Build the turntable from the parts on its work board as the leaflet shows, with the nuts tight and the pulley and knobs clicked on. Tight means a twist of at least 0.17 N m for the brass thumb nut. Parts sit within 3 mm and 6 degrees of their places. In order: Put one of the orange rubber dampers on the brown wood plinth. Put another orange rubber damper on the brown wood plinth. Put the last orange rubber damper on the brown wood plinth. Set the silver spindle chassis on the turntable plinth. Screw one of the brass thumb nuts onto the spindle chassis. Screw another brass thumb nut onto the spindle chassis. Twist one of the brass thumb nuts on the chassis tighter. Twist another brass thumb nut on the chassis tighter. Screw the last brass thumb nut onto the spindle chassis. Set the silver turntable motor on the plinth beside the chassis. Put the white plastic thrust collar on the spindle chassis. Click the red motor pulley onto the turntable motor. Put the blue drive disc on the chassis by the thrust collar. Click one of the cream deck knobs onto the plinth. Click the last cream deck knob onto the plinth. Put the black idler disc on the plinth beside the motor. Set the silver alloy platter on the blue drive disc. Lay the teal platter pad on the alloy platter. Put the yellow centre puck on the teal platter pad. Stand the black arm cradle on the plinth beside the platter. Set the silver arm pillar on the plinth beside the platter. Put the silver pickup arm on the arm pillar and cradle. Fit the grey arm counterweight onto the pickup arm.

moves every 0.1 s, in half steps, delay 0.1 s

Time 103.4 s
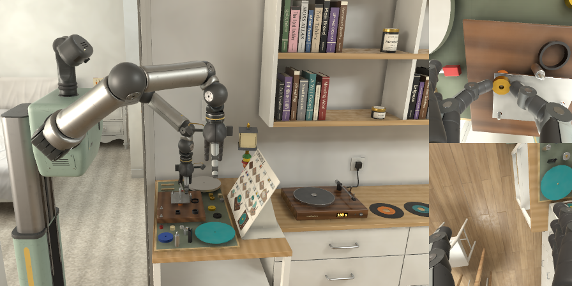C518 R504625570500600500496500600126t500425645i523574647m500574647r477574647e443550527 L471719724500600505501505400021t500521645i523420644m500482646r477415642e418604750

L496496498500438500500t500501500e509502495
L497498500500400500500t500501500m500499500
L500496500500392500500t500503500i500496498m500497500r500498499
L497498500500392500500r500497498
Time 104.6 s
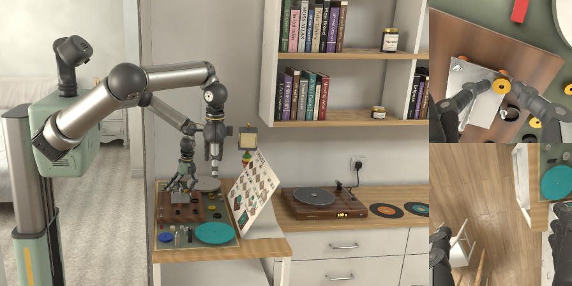C518 R504625570500600500496500600126t500425645i523574647m500574647r477574647e443550528 L470718723496600497589505545024t500522645i523401633m500480646r477399631e415609751

L497500500500562500500t500498500m500502500
L499498498500600500500t500494499i500498498m500508498r500502502
L498498497502608499500t500490497i500502501m500514495r500506505
L496498498502608499500t500490496i500505504m500514494
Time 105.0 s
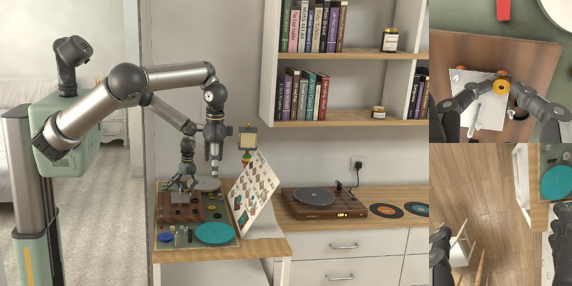C518 R504625570500600500496500600126t500425645i523574647m500574647r477574647e443550528 L471719723495600499600505504019t500521645i523402633m500483646r477398630e416608751

L496496498500608500500t500491497i500505504m500512495r500506505e515488493
L497496500500608500500t500493498i500504503m500509497r500506505
L499496498502608499500m500508498r500506505
L499496498502608499500i500502501r500506504
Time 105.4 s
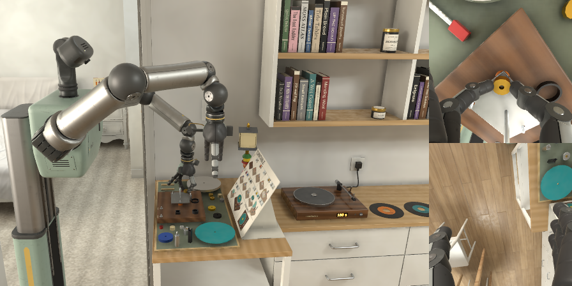C518 R504625570500600500497500600126t500425645i523574647m500574647r477574647e443550528 L471719724497600503572504431018t500521645i523409638m500484646r477406636e418606750

L499496498500608500500t500495499m500506498r500503502e507488497
L499496498500606500500t500498500i500499500m500502499r500498499
L499496498500594500500t500501500m500500499r500496497
L496498498500518500500i500499499
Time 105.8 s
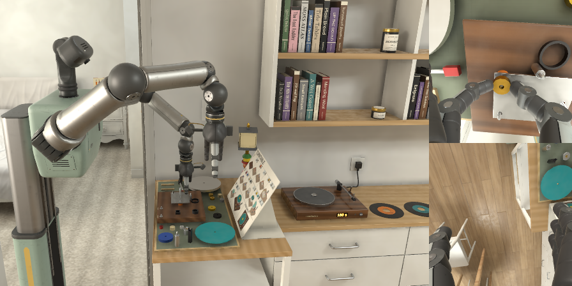C518 R504625570500600500496500600126t500425645i523574647m500574647r477574647e443550528 L471719724500600505501505400020t500521645i523409639m500483646r477408638e418604750

L496498498500438500500t500501500m500500499
L496498498500400500500t500501500m500499500e511506494
L499498498500394500500t500502499m500498500
L498498497500392500500t500502499m500498500
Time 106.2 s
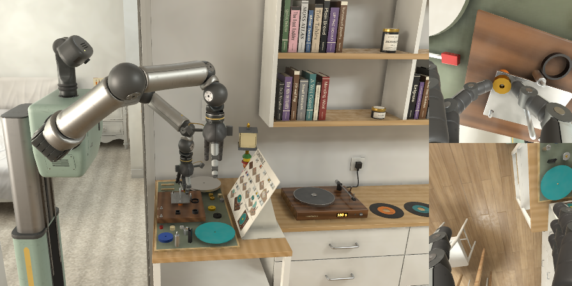C518 R504625570500600500496500600126t500425645i523574647m500574647r477574647e443550528 L470718724498600504542504409023t500523645i523414642m500482646r477410639e418604750

L498498497500392500500t500502499
L499498498500392500500t500501500i500495496m500498500r500495496
L499498498500394500500i500489492m500498501r500492494
L499496498500394500500i500490493m500498501r500493495e500506500
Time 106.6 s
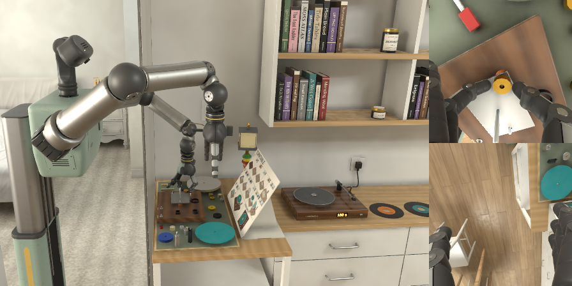C518 R504625570500600500496500600126t500425645i523574647m500574647r477574647e443550528 L470719723496600501595505468027t500525644i523414642m500480646r477410639e417607750

L497496500500394500500i500485488m500500501r500488491
L499496498500390500500t500496500m500503500
L499498498500408500500
L499500498500482500500
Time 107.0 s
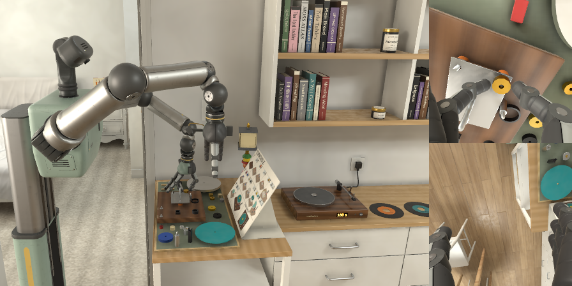C518 R504625570500600500497500600126t500425645i523574647m500574647r477574647e443550528 L470718723496600497589505545025t500523644i523403634m500480647r477400631e415609751

L498500497500562500500t500499500m500504499
L498498497501600502500t500495499i500498498m500510497r500501501e520488489
L498496497501610502500t500491497i500501501m500515494r500505504
L499496498502608499500t500490497i500504503m500514495r500508506
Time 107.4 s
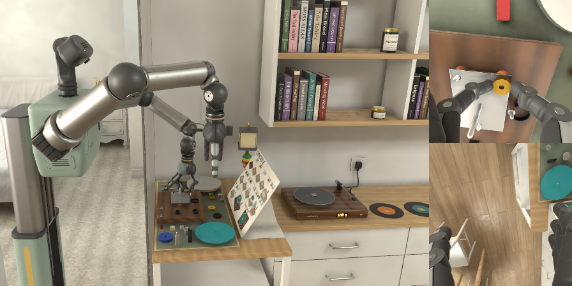C518 R504625570500600500496500600126t500425645i523574647m500574647r477574647e443550528 L470719723495600500600505503019t500521645i523403634m500484646r477399631e417609751

L499498498500606500500i500505504m500514495r500507506
L499496498500606500500t500492498i500506504m500512496r500507505e509486495
L499498498500606500500t500493498i500506504m500511496r500507504
L499498498500606500500t500494498m500509497r500506504
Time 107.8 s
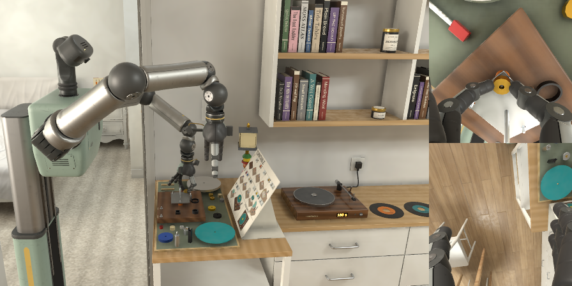C518 R504625570500600500496500600126t500425645i523574647m500574647r477574647e443550527 L471719724496600503572505430018t500520644i523409638m500484646r477408638e418606750

L499498498500606500500t500496499m500507498
Re502502506 L499496498500608500500t500499499i500499500m500502499r500498499e502486499
L497496500500594500500t500501500i500498499m500500499r500496498
L497498500500518500500m500499500
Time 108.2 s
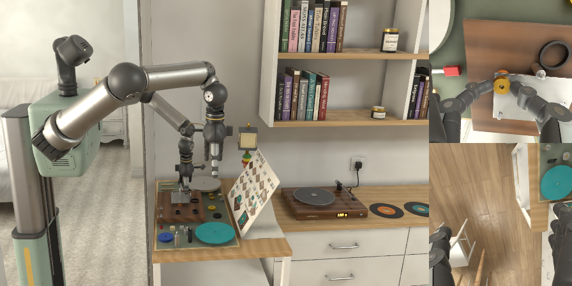C518 R504625570500600500496500600126t500425645i523574647m500574647r477574647e443550527 L471719724500600505501505400020t500521645i523410639m500484646r477411640e418604750

L497498500500438500500t500501500
L497498500500400500500t500501500m500499500
L499498498502392499500t500502500m500498500e505508496
L499498498502392499500t500502500m500498500
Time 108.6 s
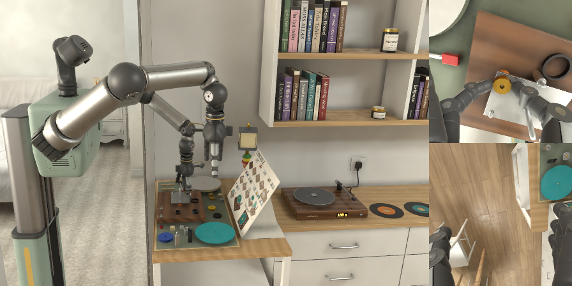C518 R504625570500600500496500600126t500425645i523574647m500574647r477574647e443550528 L471719724498600504543505410023t500523645i523409639m500482646r477408638e418605750

L499500498500394500500
L496500498500394500500i500496497m500497500r500496497
L498498497500392500500t500499500r500494495
L498498497500392500500t500499500i500496497e500504500
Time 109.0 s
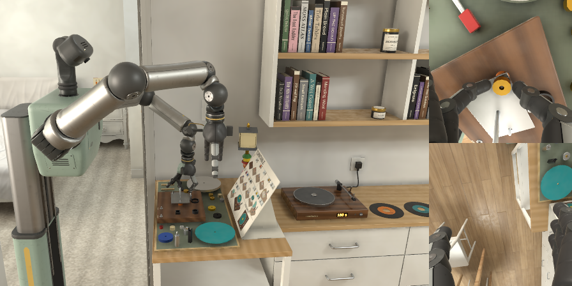C518 R504625570500600500496500600126t500425645i523574647m500574647r477574647e443549527 L470719724495600502595505469027t500525645i523408638m500480646r477407637e418607750

L498498497500394500500i500490491m500501500r500492493
L499496498500396500500t500496500m500503500
L499496498500400500500t500497499i500493494m500503499r500496497
L497498500500438500500t500499500i500494495m500500501r500498498
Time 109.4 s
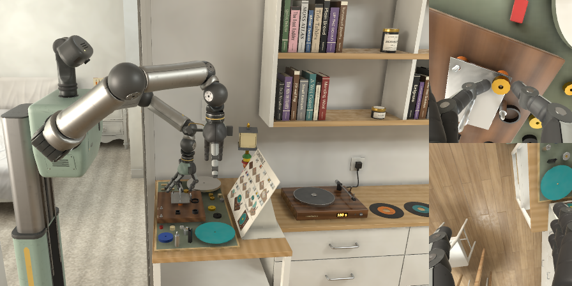C518 R504625570500600500496500600126t500425645i523574647m500574647r477574647e443550528 L471719723495600498589505545024t500523645i523403634m500480646r477399630e416609751

L499498498502478499500
Lt500497499i500497497m500505499r500501501
L498496497500500500500t500492498i500502502m500512496r500502502
L498496497500508500500t500499500i500499499m500501500r500497497
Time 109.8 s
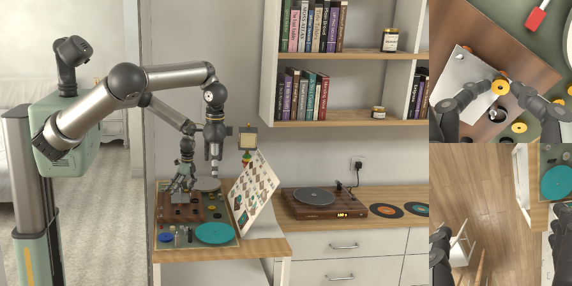C518 R504625570500600500496500600126t500425645i523574647m500574647r477574647e443550528 L471719724496600497579505561021t500521644i523399630m500482646r477400632e415610751

L499498498500546500500i500499499m500502499
L498498497500586500500t500496499i500501500m500508498r500499499
L498498497500604500500t500492497i500506505m500515494r500503502e517488492
L498498497500606500500t500491497i500506505r500506504
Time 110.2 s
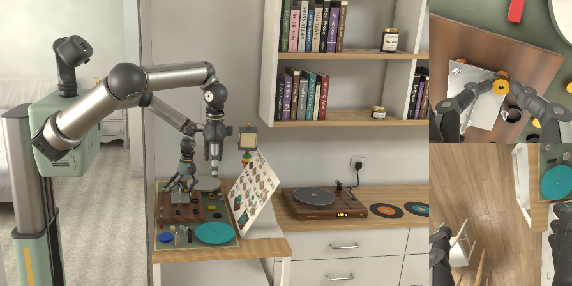C518 R504625570500600500496500600126t500425645i523574647m500574647r477574647e443550528 L470719723495600499597505523020t500521644i523400631m500483646r477401633e416609751

L499496498500606500500t500490497i500506505m500513495r500506505
L498496497500606500500t500491497i500506505m500512496r500503502
L499496498500606500500i500507505m500511496r500501501e511484494
L499496498500606500500t500492498i500507504r500501501
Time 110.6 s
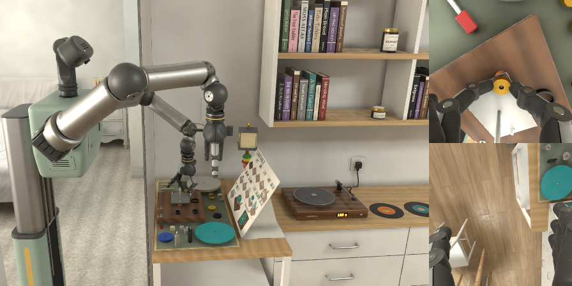C518 R504625570500600500496500600126t500425645i523574647m500574647r477574647e443550528 L471719724496600502584505446018t500520644i523406637m500484646r477410639e418607750

L497496500502608499500t500493498m500510497r500503502
L497496500502608499500t500495499i500502501m500507498r500502501
L497498500500606500500t500498499i500498499m500503499r500499500
L499498498500592500500t500500499m500499500
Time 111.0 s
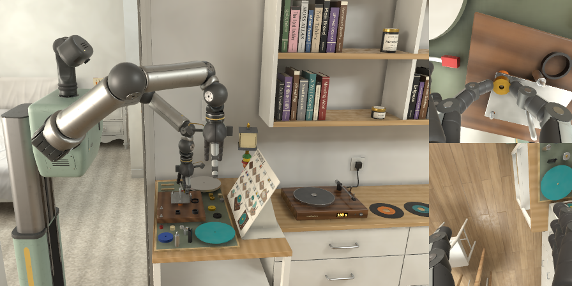C518 R504625570500600500496500600126t500425645i523574647m500574647r477574647e443550528 L471719724499600505519505402019t500521645i523412640m500483646r477414642e418605750

L499496498500518500500i500497499r500496497e507494497
L496496498500438500500t500501500m500499500
L499496498500400500500
L499498498500392500500t500502500m500498500
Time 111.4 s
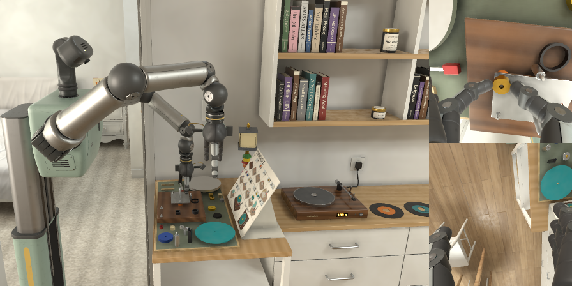C518 R504625570500600500496500600126t500425645i523574647m500574647r477574647e443550528 L471719724499600505524505403022t500522644i523409639m500482646r477410639e418604750

L498498497500392500500t500502500
L498498497500392500500e503510498
L498498497500394500500i500497498m500498500r500496498
L499498496500394500500i500494495m500498500r500492494
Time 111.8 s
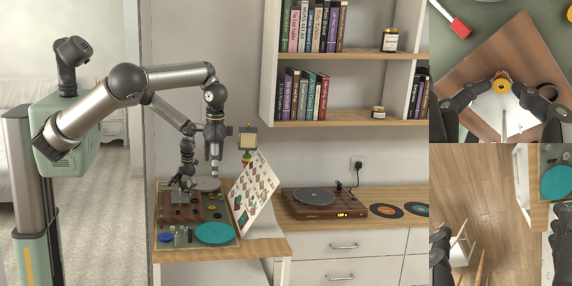C518 R504625570500600500496500600126t500425645i523574647m500574647r477574647e443550528 L471719723496600502587505450026t500524644i523409639m500480646r477410639e418607750

L498498497500394500500i500491493m500498500r500491493
L497498500500394500500t500499500i500491492m500502500r500491492e500506500
L497498500500392500500t500496500m500503500
L498498497500408500500t500498500i500495496m500505499r500497498
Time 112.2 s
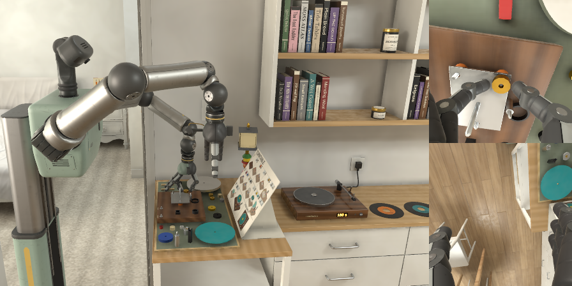C518 R504625570500600500496500600126t500425645i523574647m500574647r477574647e443550528 L471719723495600499596505527026t500524644i523402633m500479646r477400631e417609751

L496498498500482500500t500500501i500496496m500501500r500498499
L496498498500562500500t500499500m500502500
L497500500500600500500t500494498i500500499m500508497r500503503
L499500498502608499500t500490497i500506505m500514495r500506505e517488492
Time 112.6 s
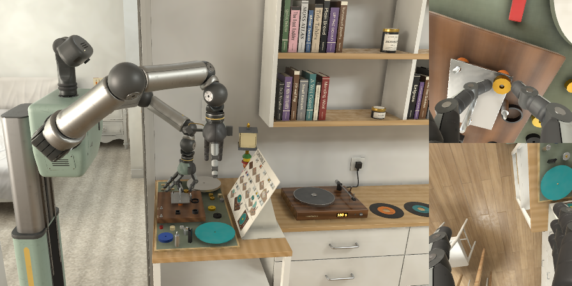C518 R504625570500600500496500600126t500425645i523574647m500574647r477574647e443550528 L470719723495600498597505524023t500523645i523399630m500482646r477397629e416609751

L499498498502608499500t500490497m500514495r500508507
L497496500500608500500t500490497i500506505m500514495r500507506
L497496500500608500500t500491497i500506505r500506505
L499496498502606499500i500507505m500512496r500506504
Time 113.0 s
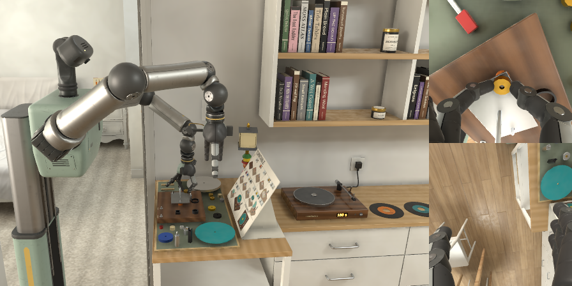C518 R504625570500600500496500600126t500425645i523574647m500574647r477574647e443550528 L470719724496600502584505446018t500521644i523405635m500485645r477405636e418607750

L499496498502608499500t500492498i500507504m500510497e507484497
L499496498500606500500t500495499i500504503m500508498
L499494498500606500500t500498499i500498499m500503499r500498499
L497496500500594500500t500500499i500495497m500500499
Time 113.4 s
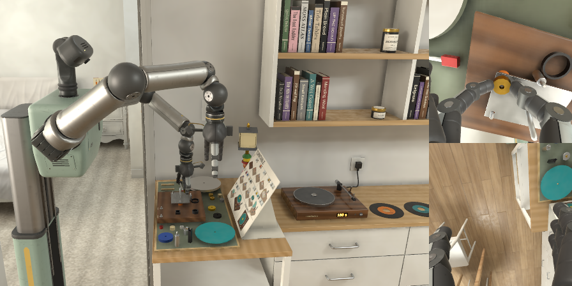C518 R504625570500600500496500600126t500425645i523574647m500574647r477574647e443550528 L471719724499600505520505402019t500521645i523411640m500484646r477410639e418604750

L497496500500518500500t500501499m500500499r500498498
L497496500500438500500t500501500m500500499
L498496497500400500500t500501500m500499500
L499498496500392500500t500502500m500498500e511508494
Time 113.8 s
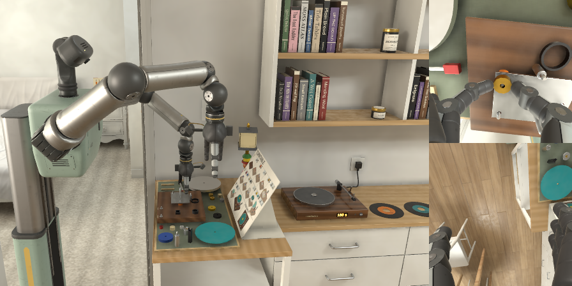C518 R504625570500600500496500600126t500425645i523574647m500574647r477574647e443550528 L470718724499600505524505403022t500523644i523407637m500483646r477411640e418604750

L499500498500394500500m500498500
L499500498500394500500t500501500
L496498498500392500500t500499500i500498498m500498500
L496498498500392500500t500499500i500494495m500497500r500489492
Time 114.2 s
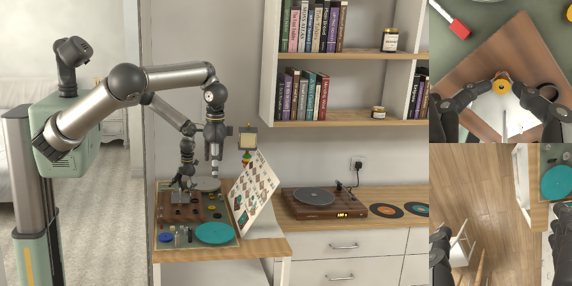C518 R504625570500600500497500600126t500425645i523574647m500574647r477574647e443550528 L471719724496600502587505450025t500524644i523407637m500481646r477412641e418607750

L498498497500394500500i500493494m500497501r500490493e502506499
L499498498500394500500i500492494m500500501r500487489
L499496498500394500500t500496501m500503501
L496498498500406500500t500497500i500498499m500504499r500495495
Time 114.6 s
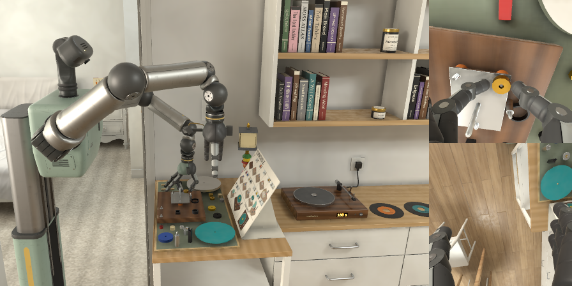C518 R504625570500600500496500600126t500425645i523574647m500574647r477574647e443550528 L470719723496600499596505527027t500523644i523399631m500479647r477402633e416608751

L498498497500482500500t500500501i500499499m500501500r500497497
L498498497500562500500t500498499m500503499
L498498497500600500500t500494498i500501501m500508498r500501502e522488490
L498498497500608500500t500490496i500504503m500514495r500504503
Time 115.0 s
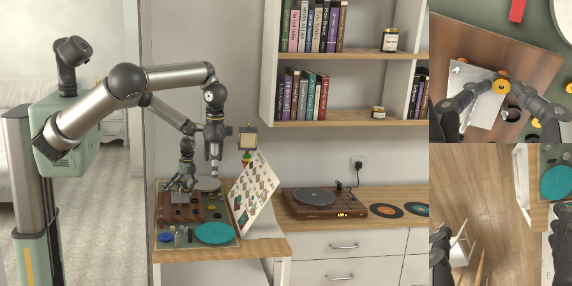C518 R504625570500600500496500600126t500425645i523574647m500574647r477574647e443550528 L470719723495600499597505524022t500522645i523399631m500482646r477398629e415609751

L498496497502608499500t500489496i500506505m500514494r500506505
L498498497502608499500t500490497i500507505m500513495r500506505
L499496498500608500500t500491497i500506505m500511496r500506505
L499496498500608500500i500507505r500507505e509486495
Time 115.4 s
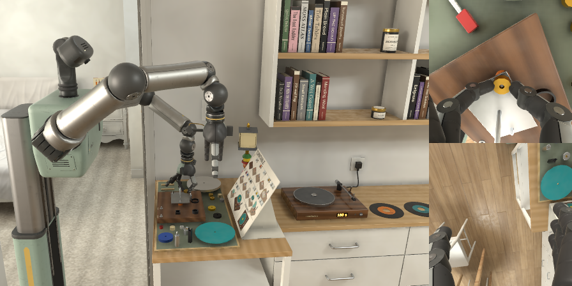C518 R504625570500600500496500600126t500425645i523574647m500574647r477574647e443550528 L470719723496600503584505446018t500520644i523406636m500484645r477404634e418607750

L499496498500606500500t500492498i500507504r500507504
L499496498502606499500t500494499i500504502m500508498r500504503
L499496498502608499500t500498499i500498499m500503499r500498499
L499496498500592500500t500501500i500495497m500500499r500495497
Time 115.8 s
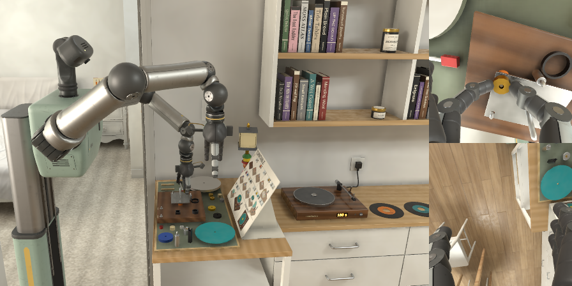C518 R504625570500600500496500600126t500425645i523574647m500574647r477574647e443550528 L471719724499600505519505402019t500520645i523413640m500484646r477410639e418605750

L497498500500516500500i500496497m500500499
L497498500500438500500t500501500m500499500e509502495
L499498498500400500500t500501500i500497498
L500498497500392500500t500502499m500498500
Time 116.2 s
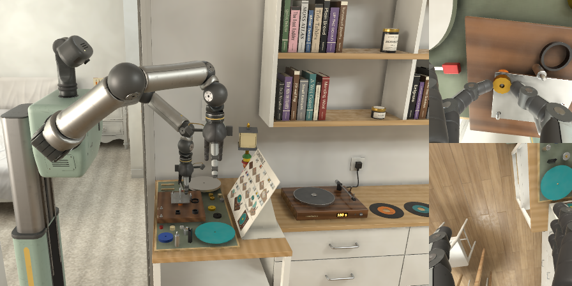C518 R504625570500600500496500600126t500425645i523574647m500574647r477574647e443550528 L470719724499600505524505403022t500522645i523411640m500482646r477406636e418604750

L498498497500392500500
L496498498500394500500t500501500i500498499
L497498500500394500500i500495496m500498500r500496497e503508498
L499498498500394500500i500495496m500497501r500494495
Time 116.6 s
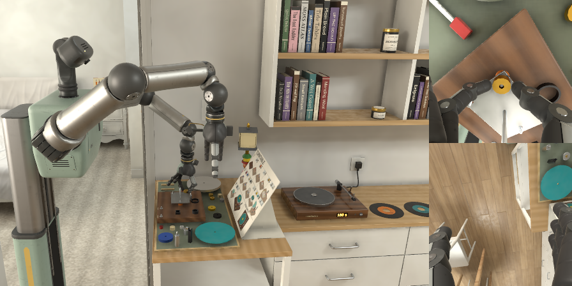C518 R504625570500600500496500600126t500425645i523574647m500574647r477574647e443550528 L470719724496600502587505450025t500524644i523407637m500481646r477406636e418607750

L500496497500394500500i500494495
L496498498500394500500i500493494m500500501r500495495
L496498498500394500500t500496500m500503500
L496500498500402500500t500497500i500497498m500505499r500498499e493506503
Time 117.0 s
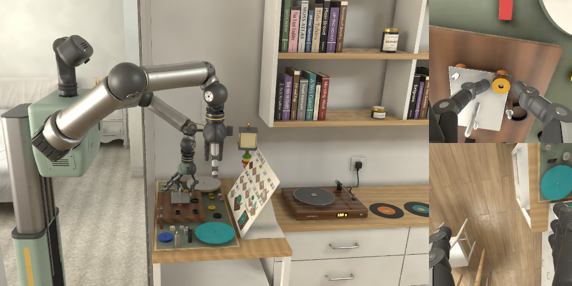C518 R504625570500600500496500600126t500425645i523574647m500574647r477574647e443550528 L470719723495600499596505527027t500524645i523400631m500479647r477399630e416609751

L498498497500436500500t500500501i500499499m500501500r500498499
Lt500499500m500502500
Lt500495499i500501501m500507498r500503502
L499498498500500500500t500490497i500504503m500514495r500506505
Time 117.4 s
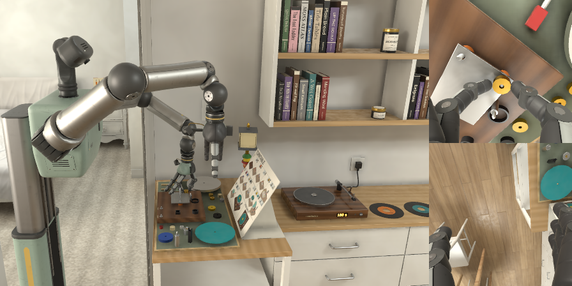C518 R504625570500600500497500600126t500425645i523574647m500574647r477574647e443550528 L470719723496600497579505561023t500522645i523399631m500482646r477397629e415610752

Lt500489496i500506505m500515494r500506505
L499498498500508500500t500491497i500507505m500512496r500506505
L499498498502546499500t500493498i500506505m500509497r500506505
L499498498502584499500t500494498i500507505r500507505
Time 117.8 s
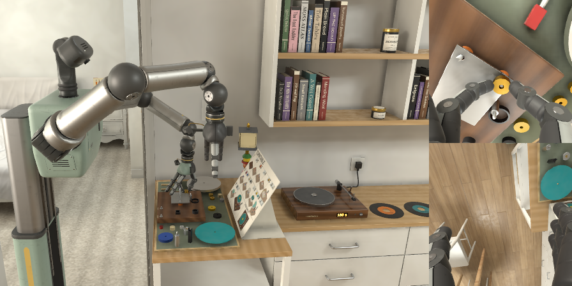C518 R504625570500600500496500600126t500425645i523574647m500574647r477574647e443550528 L471719723496600497583505556018t500520644i523406636m500484646r477404635e415610751

L499498498500602500500t500495499i500507504m500508498r500507505
L497498500500606500500i500504502m500507498r500506504e517488492
L497498500500606500500t500496499i500502501r500505503
L497498500500608500500i500503502m500506498r500502501
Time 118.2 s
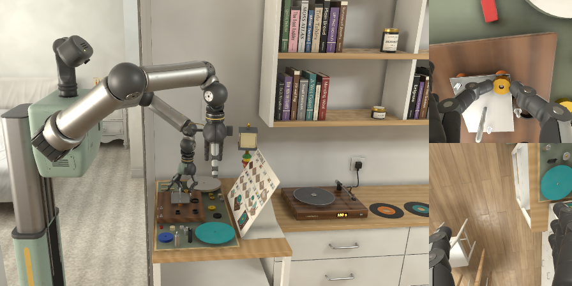C518 R504625570500600500496500600126t500425645i523574647m500574647r477574647e443550528 L470719723495600501599505484019t500521645i523413641m500484646r477412640e417608750

L499498498502608499500t500497499i500502501m500504499
L499496498502608499500i500500499m500503499r500499499e507488497
L499496498500606500500t500498499i500496497r500497498
L499498498500608500500m500502500
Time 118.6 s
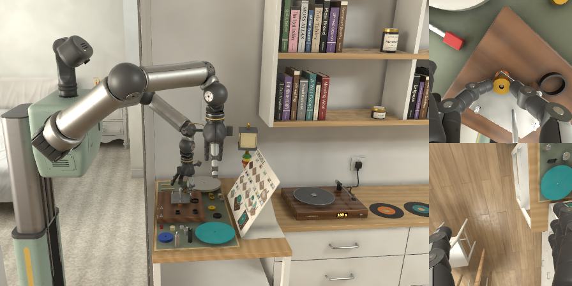C518 R504625570500600500496500600126t500425645i523574647m500574647r477574647e443550528 L471719724497600504556505418020t500521645i523415641m500483646r477413641e418606750

L497498500500608500500t500499500i500500501m500501500r500499500
L497498500500592500500t500500501i500503502m500499500r500502501e506488498
L497498500500516500500t500501500
L498498497500438500500m500499500
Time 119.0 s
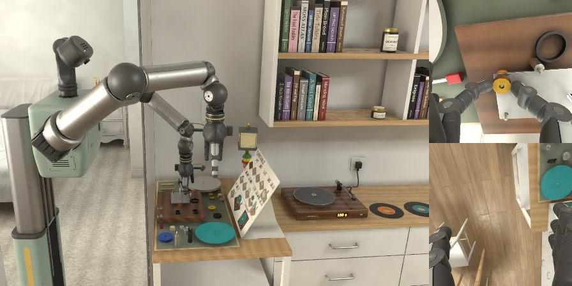C518 R504625570500600500496500600126t500425645i523574647m500574647r477574647e443550528 L471719724500600505492505400022t500522645i523414641m500482646r477412640e418604750

L498498497500400500500t500501500m500499500
L499498498500392500500t500502500m500497500
L497498500500394500500
L498498497500392500500t500502500e503510498
